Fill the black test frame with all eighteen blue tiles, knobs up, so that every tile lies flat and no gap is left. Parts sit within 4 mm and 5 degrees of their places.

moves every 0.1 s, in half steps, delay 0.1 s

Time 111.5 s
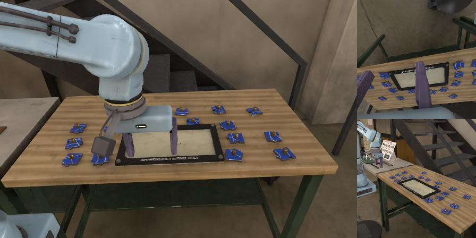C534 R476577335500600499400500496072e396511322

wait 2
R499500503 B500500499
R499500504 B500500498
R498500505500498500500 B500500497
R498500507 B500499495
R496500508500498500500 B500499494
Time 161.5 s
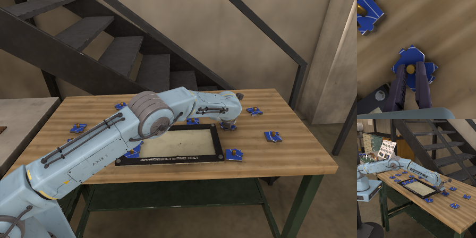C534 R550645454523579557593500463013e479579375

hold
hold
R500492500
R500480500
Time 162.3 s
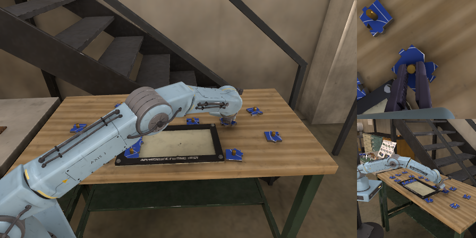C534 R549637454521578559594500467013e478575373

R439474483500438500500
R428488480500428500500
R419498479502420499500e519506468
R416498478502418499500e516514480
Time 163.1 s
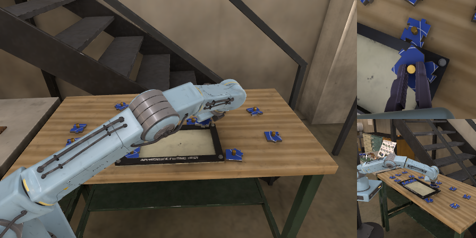C534 R516632444457579545572499570013e482574365

R414500477499418498500
R413500475499418498500
R413500473500418500500
R413500473500418500500
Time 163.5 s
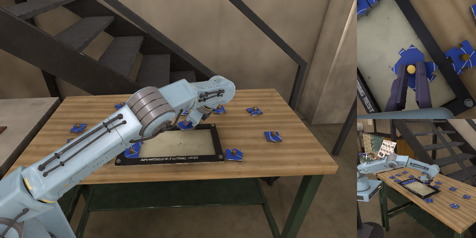C534 R500632440441579517526499596013e479573370

R415500474499420498500
R414500472499418498500e467472528
R416500470498418501500e466470524
R420500470498422501500e463466521
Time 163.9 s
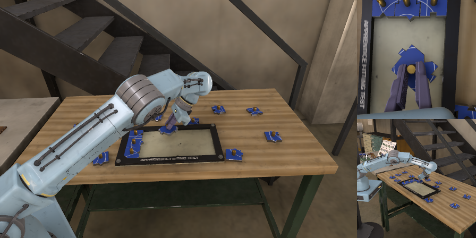C534 R482632433443579480466499594013e473568375

R428502476499430498500
R443504481499444498500
R464514487500464500500
R481526494500480500500
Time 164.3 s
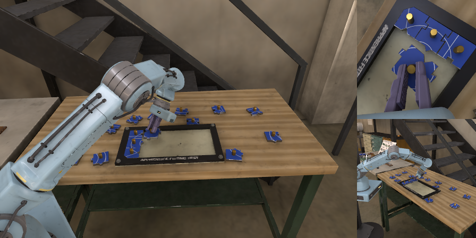C534 R467633428460579454424500565013e465561379

R492530496
R497526499
R500516500
hold
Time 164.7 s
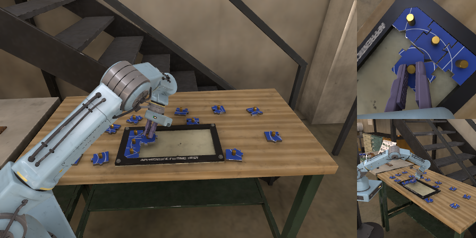C534 R464639427464579450419500558013e465563381

hold
hold
R499498498
R498500494500504500500
R497502492500506500500
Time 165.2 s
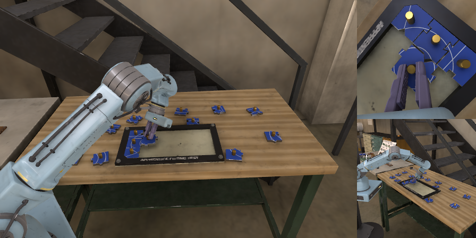C534 R464639427464579450419500558013e465563381

R499506496
R500508500
R500508500
R502508499
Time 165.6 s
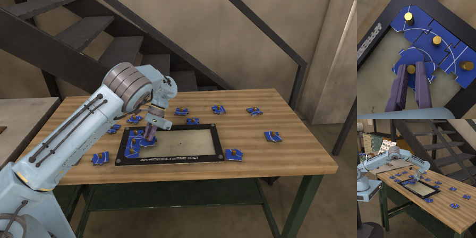C534 R464641426463579451420500560013e466563380

R500510500
R500508500
R500504500
hold
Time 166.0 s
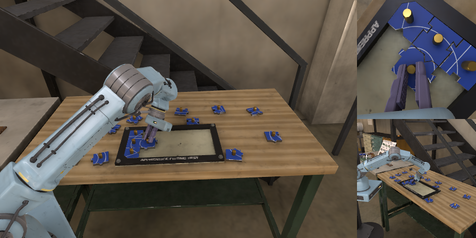C534 R464643426463579451420500560013e466564380

R500500500500500500500
R500500500
R500502500500500500514
R500502500500500500508
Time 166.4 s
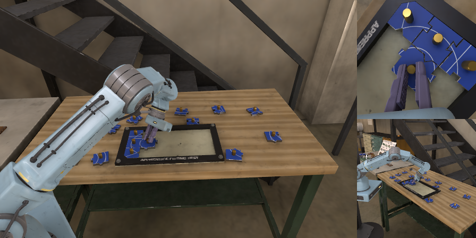C534 R464643426463579451420500561013e466564381

hold
hold
R500496500500500500509
R498484501
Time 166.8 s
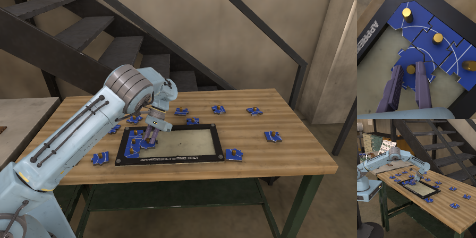C534 R464643426463579451420500561022e466564381

R497472503
R499462503e497484491
R504464501500504500500e500486487
R516476499500514500500
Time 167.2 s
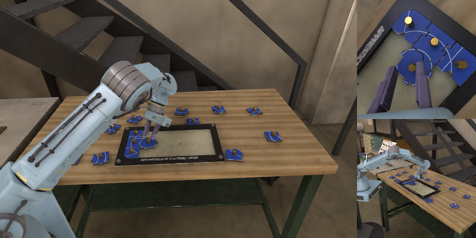C534 R464637426463579451421500561030e465562380

R532486502499528503500
R558496503496546506500
R579500503496562508500
R592500504496574508500
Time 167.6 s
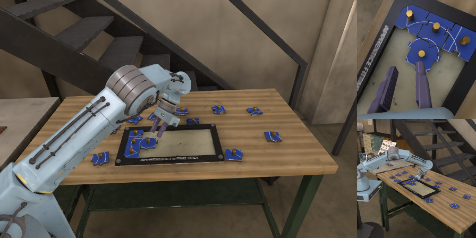C534 R473634427449577462440500580030e469563377

R601498504496580508500
R604500503499582509500
R606500502501582510500e548544450
R606500502501582510500e543540447
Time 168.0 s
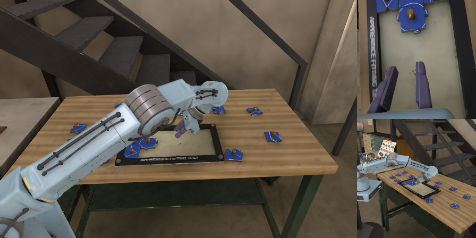C534 R498634428431573503504500600030e482575367

R606500502501584510500e535528448
R606500502503582508500e526518447
R606500502504584507500e525508443
R606498500506584506500
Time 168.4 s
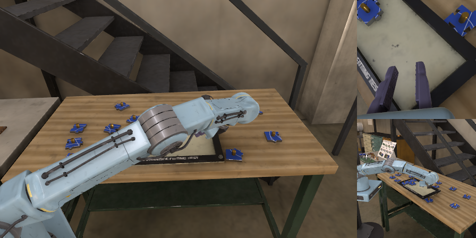C534 R521634428443568545562500579030e488580356

R608496499508584506500
R605498498508582504500
R607500497508584504500
R604498496509584501500
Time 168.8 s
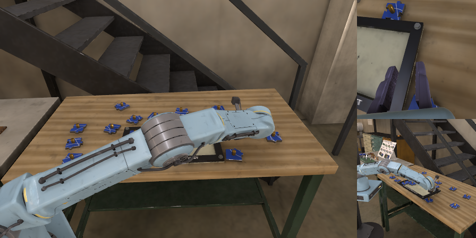C534 R542634428474564572594500534030e491578348

R604500496509584501500
R604500494508584499500
R600502496506584498500
R598508496506584498500
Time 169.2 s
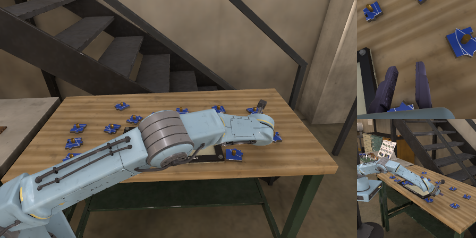C534 R565634427522559577596501472030e490575345

R589514495505578496500
R575520496504564494500
R554520498502548495500
R532518500501528497500
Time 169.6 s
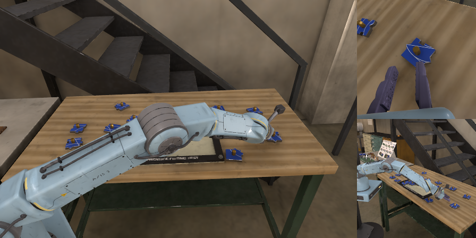C534 R583637426560555558569501428030e488578356

R512510504501514497500
hold
hold
R500500500
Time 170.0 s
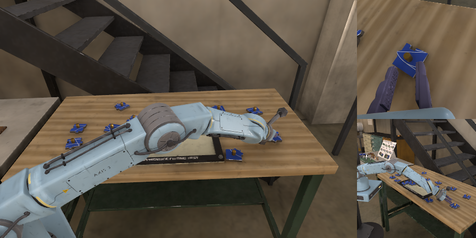C534 R586639426566554552562501421030e486581362

hold
hold
R506508513
R514516523
R518524528
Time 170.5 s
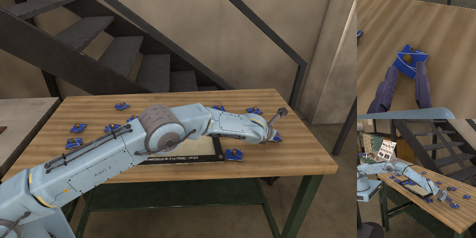C534 R587640428566554552562501421030e486583364

R520522523
R517518518
R509512514499500498470
hold
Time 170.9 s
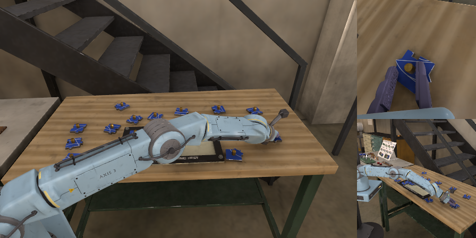C534 R591644433566554552562500421029e486599371

hold
hold
R500502500
hold
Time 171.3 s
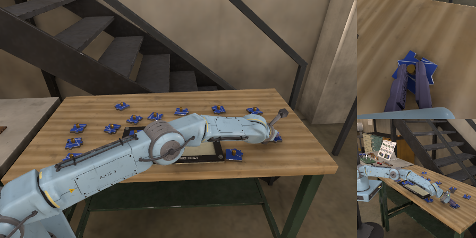C534 R591644433566554552562500421013e486599371

R500500500
R500488500
R500474500
R491454499500498500500
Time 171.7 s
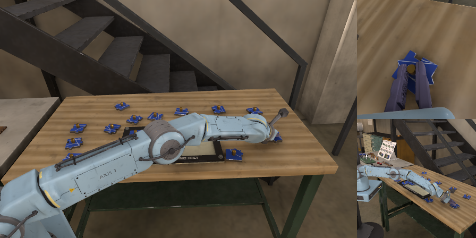C534 R591643433566554552562500421013e486598371

R478446497500492500500
R460452495500484500500
R444466491500478500500
R432478493500474500500e500416437
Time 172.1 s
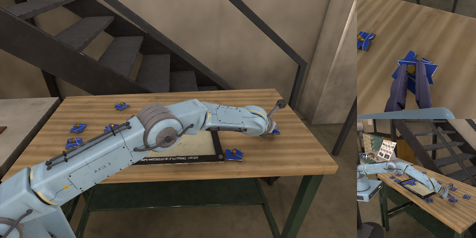C534 R585633432562554557568500427013e484584367

R419486492500470500500e501428430
R410496490500466500500e506444420
R400496485500460500500
R389496485500456500500
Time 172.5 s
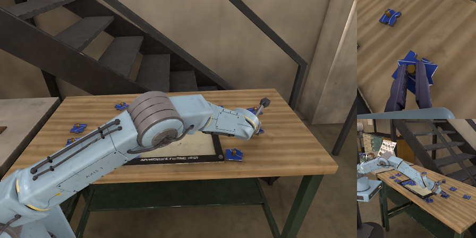C534 R567631430547554570583499444013e485568351

R380496484501454502500
R378498484501452502500
R378498484500452500500
R382500483500454500500
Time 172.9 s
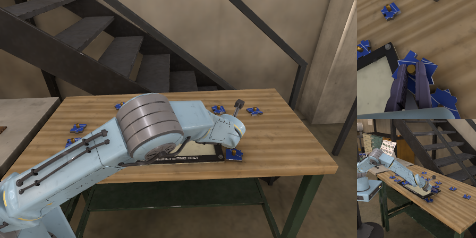C534 R541631426520555581597500476013e485560334

R380502484500454500500
R378502482501454502500e491484467
R378500482501454502500
R379500480500454500500
